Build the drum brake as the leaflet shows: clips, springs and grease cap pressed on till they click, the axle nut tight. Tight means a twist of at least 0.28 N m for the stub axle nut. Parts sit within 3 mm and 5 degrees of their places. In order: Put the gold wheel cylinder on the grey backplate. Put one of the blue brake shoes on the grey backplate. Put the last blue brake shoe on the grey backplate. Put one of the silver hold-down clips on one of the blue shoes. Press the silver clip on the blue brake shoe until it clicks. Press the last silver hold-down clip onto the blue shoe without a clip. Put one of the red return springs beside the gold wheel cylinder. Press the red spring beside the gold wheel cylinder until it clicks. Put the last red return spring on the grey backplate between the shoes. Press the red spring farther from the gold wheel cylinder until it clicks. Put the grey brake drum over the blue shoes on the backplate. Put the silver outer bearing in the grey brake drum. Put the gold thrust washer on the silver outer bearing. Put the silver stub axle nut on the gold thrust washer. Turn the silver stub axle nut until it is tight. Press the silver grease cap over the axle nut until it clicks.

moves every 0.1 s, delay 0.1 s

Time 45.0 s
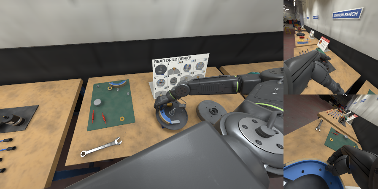C555 R528635318502599488400503504001t513533604i518546605m506546604r492537547l481535543e610555299 L375542266509567574599503485081t513510603i518411604m503411605r489410602l476412586e414516157 E477554

hold
hold
hold
R500503499499501500500
R501506499499502499500
R500508498
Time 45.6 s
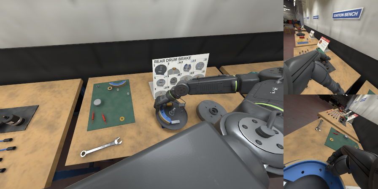C555 R528635318503599486400504504001t513533604i519546605m506546604r492537547l481535543e610555300 L375542266509567574599503485081t513510603i518411604m503411605r489410602l476412586e413516157 E477554

R500508499e496499506
R499507499
R500506499
R500506499
R501506499
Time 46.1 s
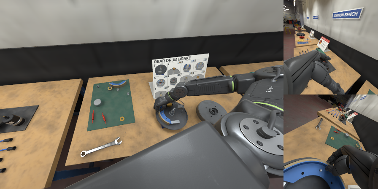C555 R528639318503599485400504506001t513533604i519546605m506546604r492537547l481535543e608555302 L375542266509567574599503485081t513510603i518411604m503411605r489410602l476412586e413516157 E477554

hold
R501502499
hold
hold
R501497499502501502500
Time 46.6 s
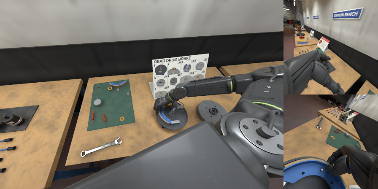C555 R528640318504599486400504506000t513533604i519546605m506546605r492537547l481535543e608556303 L375542266509567574599503485081t513510603i518411604m503411605r489410602l476412586e413516157 E477554

R502494499503503504500
R501493499504504505500
R501494499504504505500
R500498499
R500502499
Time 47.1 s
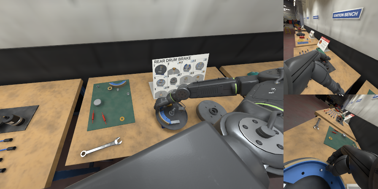C555 R528639318498599490400499510000t513533604i519546605m506546605r492537547l481535543e610555300 L375542266509567574599503485081t513510603i518411604m503411605r489410602l476412586e413516157 E477554

R500505499
R501506500
R501505500i497483491m498484490
hold
hold
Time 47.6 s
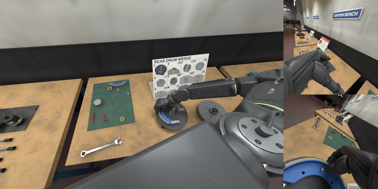C555 R529640318497599490401498510000t513534603i520546605m505547605r492537547l481535543e610556300 L375542266509567574599503485081t513510603i518411604m503411605r489410602l476412586e413516157 E477554

hold
Ri496483492m500485491
hold
hold
R501498499501500503500i497482491m501486492
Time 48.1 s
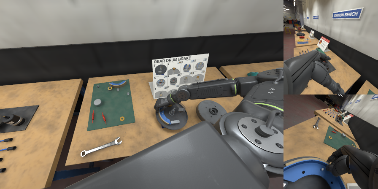C555 R529640319497600490401498510000t512534603i519547605m503546605r492537547l481535543e610556300 L375542266509567574599503485081t513510603i518411604m503411605r489410602l476412586e413516157 E477554

R501494499501501506500
R501492499502501508500
R501492499502501508500t504532481m499484491
R501496499
R500501499
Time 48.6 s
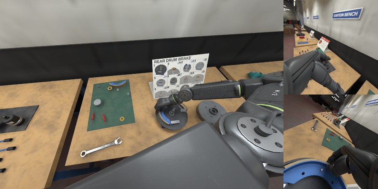C555 R529638318489599492401490511000t512534603i518546605m505547605r492537547l481535543e612555297 L375542266509567574599503485081t513510603i518411604m503411605r489410602l476412586e413516157 E477554

R500505499
R500506500500500501500
R500505500
hold
hold
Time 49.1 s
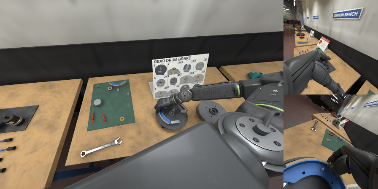C555 R529640318487599493401488511000t512534603i518547605m504547605r492537547l481535543e612556297 L375542266509567574599503485081t513510603i518411604m503411605r489410602l476412586e413516157 E477554

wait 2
R500501499t504524488i498485493m501488494
Rt501509497i500495498m500496498
Rt500499500i501500500m499500500
Rt500499500i502501500m498501500
Rt500498500i500502500m499502500
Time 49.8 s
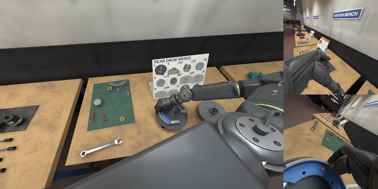C555 R529640318487599493401488511002t512533604i518548606m504548606r492537547l481535543e612556297 L375542266509567574599503485081t513510603i518411604m503411605r489410602l476412586e413516157 E477554

Rt500498500i500502500
Rt500493501i500505500m500505500r500499501l500500501
Rt501490501i501506500m501506500r500500503l500499503
Rt501489502m502504500r500499504
Rt501488502i502502500m502502500l501498503
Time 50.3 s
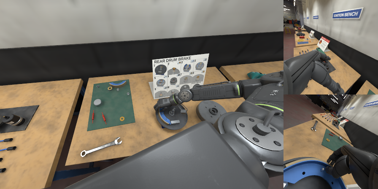C555 R529640318487599493401488511012t512529603i518554606m504554606r492536549l481534545e612556297 L375542266509567574599503485081t513510603i518411604m503411605r489410602l476412586e413516157 E477554

Rt501489502r500498504l501499503
Rt501489502
Rt501489502r500499503
Rl500500502
Rr500500502
Rt500490501r500500501
Rt500490501
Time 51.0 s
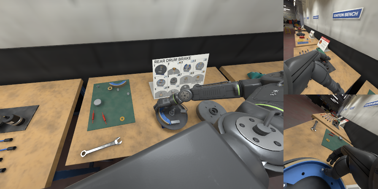C555 R529640319487599493401488511019t513524604i520555606m505555606r492534555l482533550e612556297 L375542266509567574599503485081t513510603i518411604m503411605r489410602l476412586e414516157 E477554

hold
Rt499490502
R502496499t499490502i500501500m500501500
R502486499t499489502
R497475503500501500500
R489466509500503500500t500503500
R477463520500506499500t500508499
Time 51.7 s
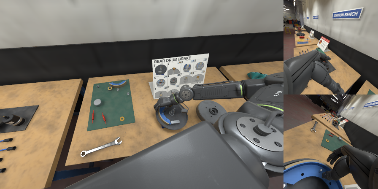C555 R529636318487599493401488511030t512513606i520556606m505556606r492534555l482533550e613555295 L375542266509567574599503485081t513510603i518411604m503411605r489410602l476412586e413516157 E477554

R464466531500509499500t500508499
R454470541500511498500t500505499
R448475547500514498500e464497547
R445480550501518498500e457496549
R444487551501522497500
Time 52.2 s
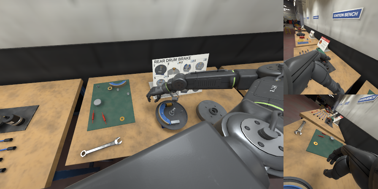C555 R515624331489599494403490523022t513522605i520556606m505556606r492534555l482533550e606554305 L375542266509567574599503485081t513510603i518411604m503411605r489410602l476412586e413516157 E477554

R443492551501526497500
R442496552501528497500
R442498552502529497500
R442499552502529496500
R442499551502529496500e429510528
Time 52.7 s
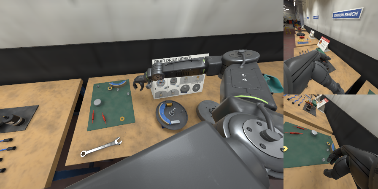C555 R492620352492600496416495554021t513522605i520556606m505556606r492534555l482533550e585555323 L375542266509567574599503485081t513510603i518411604m503411605r489410602l476412586e414516157 E477554

R442499551502529496500e424507523
R447502547502527497500e424507517
R455507540502523497500
R464512532501518498500
R472517525501512498500
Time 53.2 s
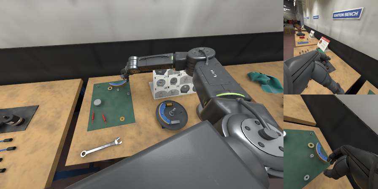C555 R471621373497600499442499582021t513522605i520556606m505556606r492534555l482533550e556558333 L375542266509567574599503485081t513510603i518411604m503411605r489410602l476412586e414516157 E477554

R478521520501508499500
R481524517501506499500
R484526516501505499500
R484527516501504499500
R486527514501504499500
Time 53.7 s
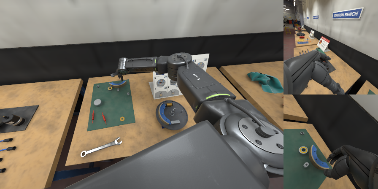C555 R460629382499600499453500589021t513522605i520556606m505556606r492534555l482533550e539564332 L375542266509567574599503485081t513510603i518411604m503411605r489410602l476412586e414516157 E477554

R487525512501504499500
R491520509
hold
R499506502
hold
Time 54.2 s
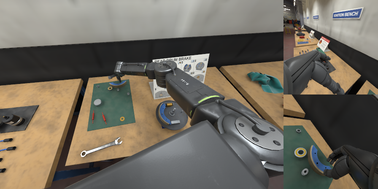C555 R455638387500600499458501591021t513522605i520556606m505556606r492534555l482533550e527570328 L375542266509567574599503485081t513510603i518411604m503411605r489410602l476412586e414516157 E477554

hold
hold
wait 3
R502500500
hold
hold
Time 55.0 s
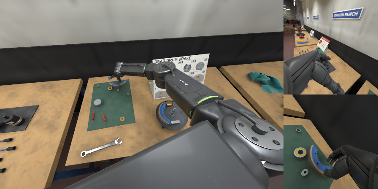C555 R455639387500600500458500591021t513522605i520556606m505556606r492534555l482533550e526571328 L375542266509567574599503485081t513510603i518411604m503411605r489410602l476412586e414516157 E477554

R502499499
hold
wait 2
R501507498
R500515497501501501500
R500522496
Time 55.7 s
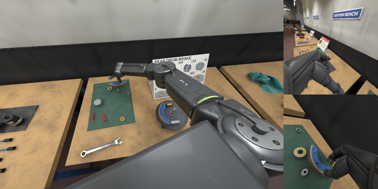C555 R455639387500600500458500591021t513522605i520556606m505556606r492534555l482533550e526571328 L375542266509567574599503485081t513510603i518411604m503411605r489410602l476412586e414516157 E477554

R500525495
R500522496500501500500
R501519497500501500500
R501515498
R502513499
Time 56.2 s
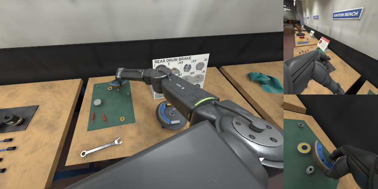C555 R454648386500600500459500591021t513522605i520556606m505556606r492534555l482533550e523576325 L375542266509567574599503485081t513510603i518411604m503411605r489410602l476412586e414516157 E477554

R501508499
hold
hold
hold
Rt500503500i500497500m500497500
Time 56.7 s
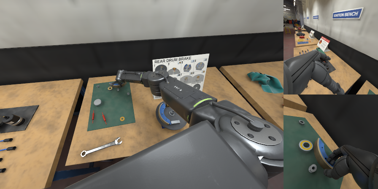C555 R454652386500600500459500591021t513522605i520556606m505556605r492534555l482533550e521578323 L375542266509567574599503485081t513510603i518411604m503411605r489410602l476412586e414516157 E477554

Rt500505500i500494500m500495500
Rt500506500m500495500
Rt500505500i500493500m500494500
Rt500505500i500499500m500494500
Rt500505500m500494500
Rt500506500m500494500
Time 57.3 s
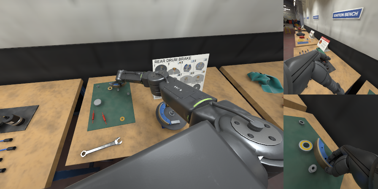C555 R454652386499600500459499591007t513529605i520550606m505548606r492534555l482533550e521578323 L375542266509567574599503485081t513510603i518411604m503411605r489410602l476412586e414516157 E477554

Rt501508497i499494498m500496498
R502501499t502522490i498486496m499490494r500500498l500500498
Rt504533480i496482492m498484489l501500498
Rt505534479i496483492m498482489r500500497
Rm498483489l501501498
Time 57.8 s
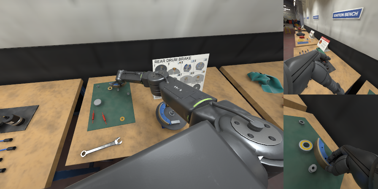C555 R455652386500600500459500591002t513532604i522546605m506546605r492534554l482533549e521578323 L375542266509567574599503485081t513510603i518411604m503411605r489410602l476412586e414516157 E477554

Ri492486493m498484490r500500498
Ri494485492r500500498l500500498
Rr500500498l500500498
hold
Rr500500498l500500498
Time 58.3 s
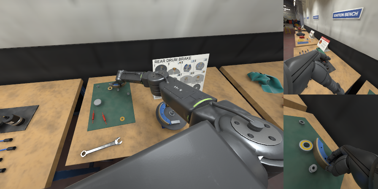C555 R454652386500600500459500591001t512532604i520545605m505546605r492534550l482533545e521578323 L375542266509567574599503485081t513510603i518411604m503411605r489410602l476412586e414516157 E477554

hold
hold
Ri496484492r500501498l500501499
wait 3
Rr499501499l500501499
hold
hold
R502491500e503492504
R502482500
R502474499
